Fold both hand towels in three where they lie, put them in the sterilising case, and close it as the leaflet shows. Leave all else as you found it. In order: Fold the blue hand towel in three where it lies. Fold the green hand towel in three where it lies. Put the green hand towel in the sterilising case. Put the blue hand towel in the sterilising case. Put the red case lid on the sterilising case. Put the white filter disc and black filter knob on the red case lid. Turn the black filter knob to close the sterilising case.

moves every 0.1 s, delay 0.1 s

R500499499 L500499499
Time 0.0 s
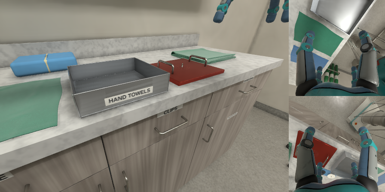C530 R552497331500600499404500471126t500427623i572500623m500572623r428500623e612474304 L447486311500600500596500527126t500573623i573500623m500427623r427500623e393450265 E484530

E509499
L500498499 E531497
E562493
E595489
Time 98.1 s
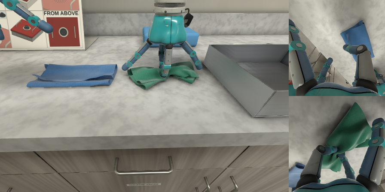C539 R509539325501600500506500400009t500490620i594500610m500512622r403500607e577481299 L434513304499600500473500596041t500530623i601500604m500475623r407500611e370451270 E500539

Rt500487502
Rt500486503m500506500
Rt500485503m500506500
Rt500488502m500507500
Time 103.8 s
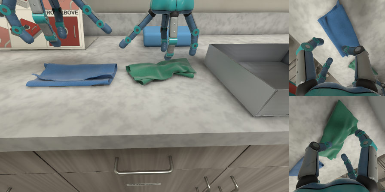C539 R510526326501600500506500400037t500475623i561500625m500525623r400500605e578474300 L455515316496600500473499596036t500525623i550500623m500475623r407500611e391453289 E500539

R510496506500496499500i495500500 L526503508
R515494510500494499500i495500500 L538505513
R517493512500493499500i495500500 L541506514
R516493511500493499500i496500499 L540506514
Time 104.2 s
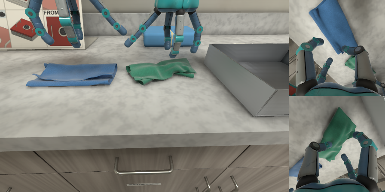C539 R515524329502600500513500401037t500475623i556500625m500525623r401500606e581472299 L467517321496600499473499596036t500525623i550500623m500475623r407500611e405456295 E500539

R515491510500492499500i496500499r498500498 L540506513
R516491511500493499500i496500499r497500497 L541507513
R516493511500493499500i497500499 L541506514
R512494508500495499500r499500498 L531504510
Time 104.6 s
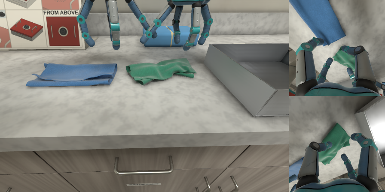C539 R523522335504600500526499403037t500475623i551500623m500525623r403500608e584470299 L487521328496600499473500596036t500525623i550500623m500475623r407500611e424460299 E500539

R506496503r500500499 L515501503
Rr501500500
L500499499
hold
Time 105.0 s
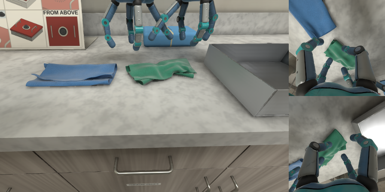C539 R525521336505600500528499404037t500475623i550500623m500525623r405500609e585470298 L490521330496600500473499596036t500525623i550500623m500475623r407500611e428460299 E500539

R500504502 L501504500
R500514506 L503513501
R500521509 L505519501
R500523511 L507520501
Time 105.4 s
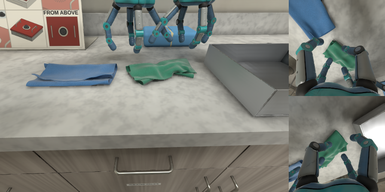C539 R525527338504600500528499404037t500475623i550500623m500525623r405500609e584473299 L491527331496600499472499596036t500525623i550500623m500475623r408500612e429463300 E500539

R500523510 L507521499r496500496
R499524506 L506522496r495500496
R499521503 L505519494
R498515502 L504513494r496500496
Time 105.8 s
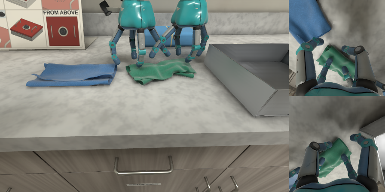C539 R525537340503600501530500405037t500475623i550500623m500525623r405500609e583478298 L491537332496600498470500595036t500525623i550500623m500475623r409500613e431469299 E500539

R498508502 L505506494r496500496
Lr496500496
R499502503 Lr495500496
Lr495500496
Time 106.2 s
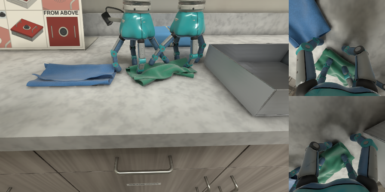C539 R525539340503600501530500405036t500475623i550500623m500524622r405500609e583479298 L491538332496600498470500595035t500525623i550500623m500476623r410500614e431470300 E500539

hold
R499502503499501499500 L504500495502501501500
R499502502499495499500 L503500496502496500500
R499501501499491499500 L502500497502492500500r496500496
R499501499499490499500 L501500499502489500500r496500496
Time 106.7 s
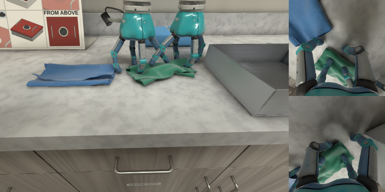C539 R525539341503600501537500407035t500475623i550500623m500524622r405500609e583479298 L492538332496600498464500593034t500525623i550500623m500478622r407500612e431470300 E500539

R500501498499492499500 L499500500502491500500r496500496
R501501499500496499500 L499500500501496500500
hold
R501501499500500500500
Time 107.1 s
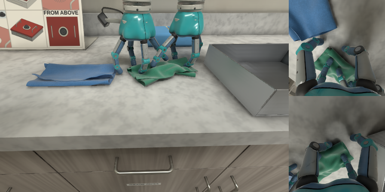C539 R525539340503600500546499411035t500475623i550500623m500523622r405500609e582479299 L492538332497600499455499589034t500525623i550500623m500477622r406500611e431470300 E500539

Lr496500496
Lt500492502m500506501
Lt500488499m500509498r496500496
Lt500486497m500510497
Lt500484495m500510496r496500496
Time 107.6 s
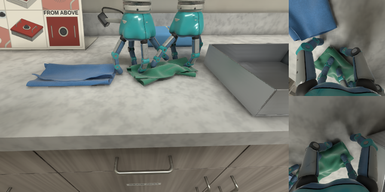C539 R525539340503600500546499411034t500475623i550500623m500523622r405500609e582479298 L492539332497600499455499589016t500515623i550500623m500485621r405500610e431470300 E500539

Lt500485494m500509496r496500496
Lt500486494m500509497
Lt500486493m500508497r496500496
Lt500489494m500509497r496500496
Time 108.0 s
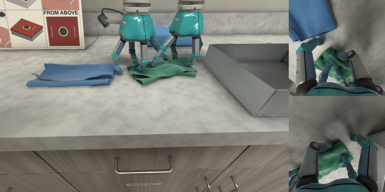C539 R525539340503600500546499411034t500475623i550500623m500523622r405500609e582479298 L492539332497600500455499589000t500503620i550500623m500489619r404500609e431470300 E500539

Lm500509496r496500496
Lr496500496
Lm500510495r496500496
Lr496500496
hold
Rt500510501m500494501
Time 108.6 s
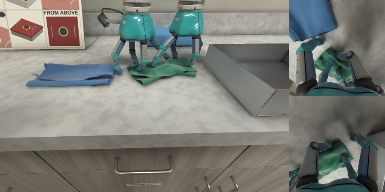C539 R525539340503600500546499411034t500475623i550500623m500523622r405500609e582479298 L492539332497600500455499589000t500503620i550500623m500489620r400500605e431470300 E500539

Rt500511500m500491499
Rt500514497m500490497
Rt500514496m500489496
Rt500513496m500490496
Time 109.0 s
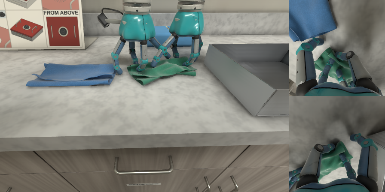C539 R525539340503600500546499411014t500487622i550500623m500515621r405500609e582479298 L492539332497600500455499589000t500503620i550500623m500489620r399500604e431470300 E500539

Rt500513495m500491497
Rt500515492m500491496
Rt500513492m500491496
hold
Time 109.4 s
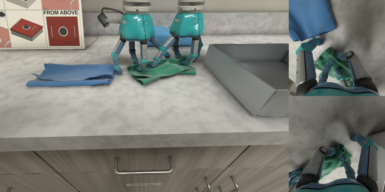C539 R525539340503600500546499411001t500496621i550500623m500511620r405500609e582479298 L492539332497600500455499589000t500503620i550500623m500489620r399500604e431470300 E500539

hold
R500494499500499500500 L499493499500499500500
R500488498500499501500 L499488499500499499500
R500482495 L499483498
R500479492500502500500 L498479496500502500500
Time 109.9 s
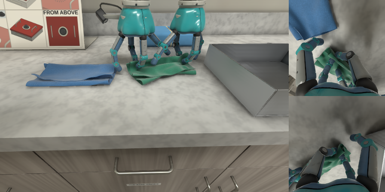C539 R525535339502600500547499412001t500496621i550500623m500511620r405500609e584477298 L491535331497600499454499589000t500503620i550500623m500489620r399500604e429468299 E500539

R500477488500504500500 L498477493500504500500
R499477485500505500500 L497477490500505500500
R499477483500506500500 L497477489500506500500
R499479482500506500500 L498479488500506500500
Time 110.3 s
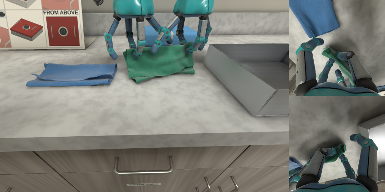C539 R524525334502600500540499408001t500496621i550500623m500511620r405500609e587472298 L490525328497600500461499592000t500503620i550500623m500489620r399500604e426462299 E500539

R500486488 L499487492
R500494496500501500500 L500495497500501500500
hold
hold
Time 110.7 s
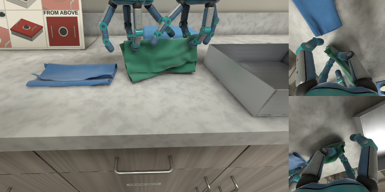C539 R524522331503600500537499407001t500496621i550500623m500511620r405500609e588470298 L490522326497600500463499593000t500503620i550500623m500489620r399500604e425460299 E500539

hold
hold
hold
R500499499
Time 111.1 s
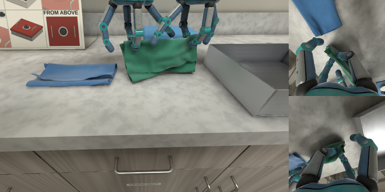C539 R524522331503600500537499407001t500496621i550500623m500511620r405500609e588470298 L490522326497600500463499593000t500503620i550500623m500489620r399500604e425460299 E500539

hold
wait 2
R503483491500503500500 L502482494500503500500
R506468483500505500500 L505467489500506500500
R508463479500505500500 L507462486500505500500
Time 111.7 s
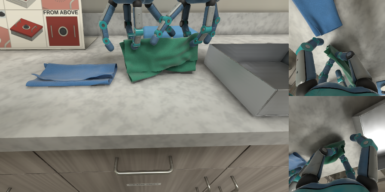C539 R526516327502600500534499406001t500496621i550500623m500511620r405500609e591467297 L491515324497600500468499595000t500503620i550500623m500489620r399500604e425457299 E500539

R510465479500504500500 L509464484500503500500
R511468479500503500500 L510467482500503500500
R511472478500503500500 L510472482500503500500
R507482485 L506483487500502500500
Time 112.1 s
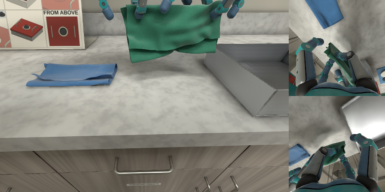C539 R530504320502600500529500404001t500496621i550500623m500511620r405500609e597460294 L495503318498600500472499596000t500503620i550500623m500489620r399500604e427449297 E500539

hold
L500499500
hold
hold
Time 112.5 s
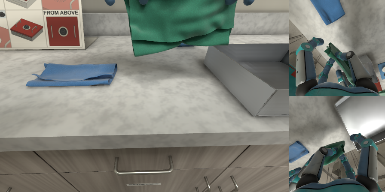C539 R531501318502600500528499404001t500496621i550500623m500511620r405500609e598459294 L496501316498600500473499596000t500503620i550500623m500489620r399500604e428448297 E500539

R500498498
hold
hold
hold
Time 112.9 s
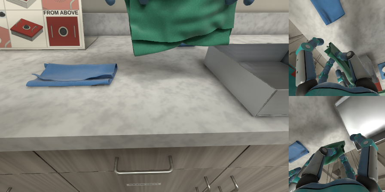C539 R531501317502600500528499404001t500496621i550500623m500511620r405500609e598459294 L496501316498600500473499596000t500503620i550500623m500489620r399500604e428448297 E500539

L500498498
hold
hold
hold
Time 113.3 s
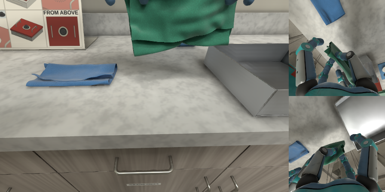C539 R531501317502600500528499404001t500496621i550500623m500511620r405500609e598459294 L496500316498600500473499596000t500503620i550500623m500489620r399500604e427448297 E500539

hold
B500500499
B498500491
B495500478
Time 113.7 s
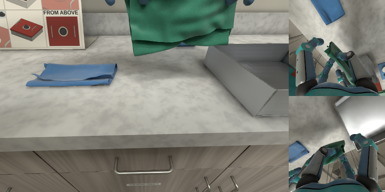C539 R531501317502600500528499404001t500496621i550500623m500511620r405500609e598459294 L496500316498600500473500596000t500503620i550500623m500489620r399500604e428448297 E500539

R501498497 B491500463
R501498497500501500500 B488499450
R501498498 L501498498 B486497439
L501499500500501500500 B485496429
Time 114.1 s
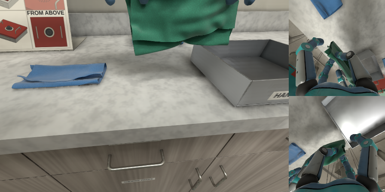C539 R531501317502600500527499404001t500496621i550500623m500511620r405500609e599459292 L496500316498600500473499596000t500503620i550500623m500489620r399500604e429448298 E500539

R501499500 B484495420
B483493416
L500498499 B484490415
B486488415
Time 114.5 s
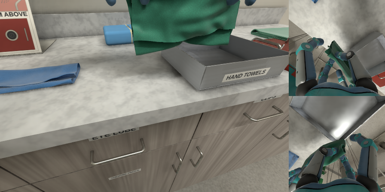C539 R531501317502600500527499404001t500496621i550500623m500511620r405500609e600459291 L496500316498600500474499596000t500503620i550500623m500489620r399500604e429448298 E500539

L501499501 B488486421
B492484433
B496482446
L499499500 B500481467
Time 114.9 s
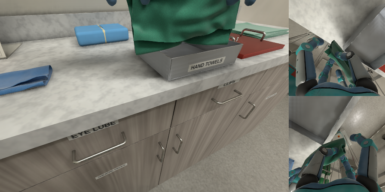C539 R531501317502600500527499404001t500497620i550500623m500511620r405500609e599459293 L496500316498600500474499596000t500503620i550500623m500489620r399500604e429448299 E500539

hold
hold
R498498498 L499498498500499500500
hold
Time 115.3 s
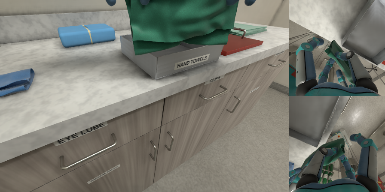C539 R531501317502600500527499404001t500497620i550500623m500511620r405500609e598459294 L496501316498600500473500596000t500503620i550500623m500489620r399500604e428448297 E500539

L500498499
R500499501
hold
hold
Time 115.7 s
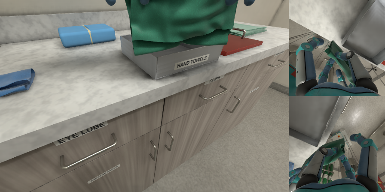C539 R531501317502600500527499404001t500497620i550500623m500511620r405500609e598459294 L496501316497600500473500596000t500503620i550500623m500489620r399500604e428448297 E500539

B500500500
R500499499 L500499499
hold
hold
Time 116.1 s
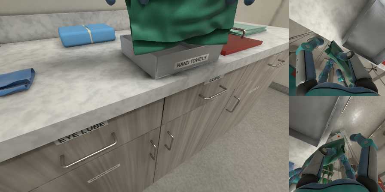C539 R531501317502600500527499404001t500497620i550500623m500511620r405500609e598459294 L496500316498600500473499596000t500503620i550500623m500489620r399500604e428448298 E500539

hold
hold
hold
hold
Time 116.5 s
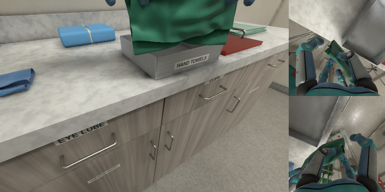C539 R531501317502600500527499404001t500497620i550500623m500511620r405500609e598459294 L496501316497600500473500596000t500503620i550500623m500489620r399500604e428448297 E500539

hold
hold
hold
hold
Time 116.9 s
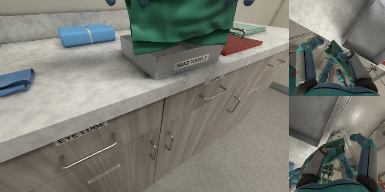C539 R531501317502600500527499404001t500497620i550500623m500511620r405500609e598459294 L496501316497600500473500596000t500503620i550500623m500489620r399500604e428448297 E500539

hold
hold
hold
hold
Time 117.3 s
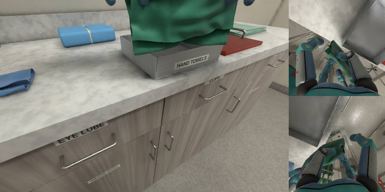C539 R531501317502600500527499404001t500497620i550500623m500511620r405500609e598459294 L496501316498600500473500596000t500503620i550500623m500489620r399500604e428448297 E500539

hold
hold
Li508500500
hold
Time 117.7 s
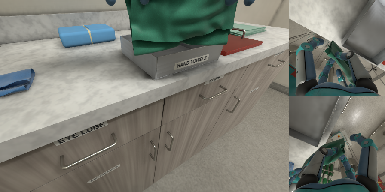C539 R531501317502600500527499404001t500497620i550500623m500511620r405500609e598459294 L496500316498600500473500596000t500503620i551500623m500489620r399500604e428448297 E500539

Li513500498
Li513500497
Li513500497
Li513500496
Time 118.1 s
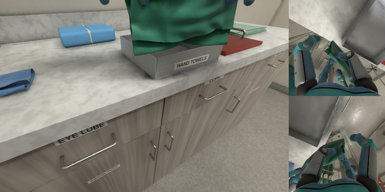C539 R531501317502600500527499404001t500497620i550500623m500511620r405500609e598459294 L496500316498600500473500596000t500503620i565500621m500489620r399500604e428448297 E500539

Li513500495
Li512500495
Li510500496
hold
